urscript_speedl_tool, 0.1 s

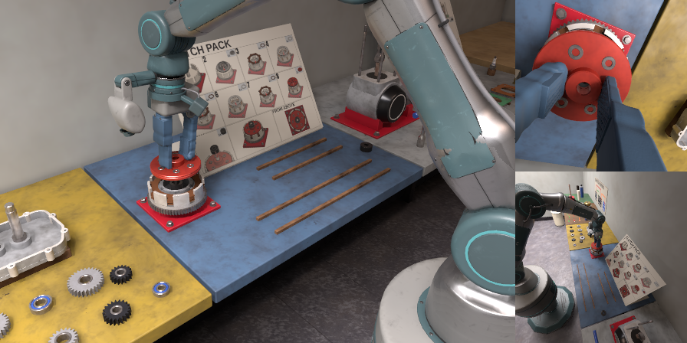R -173 463 794, -8 99 -7, -71 -10 -70, 35. Base. Camera 584, 1 52 85, 100 -1 0

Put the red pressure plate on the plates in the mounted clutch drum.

speedl(in_tool([-0.011, 0.008, 0.011, 0.00, 0.00, 0.00]), a=5)
rq_move(252)
set_base([0.000, 0.000, 0.00])
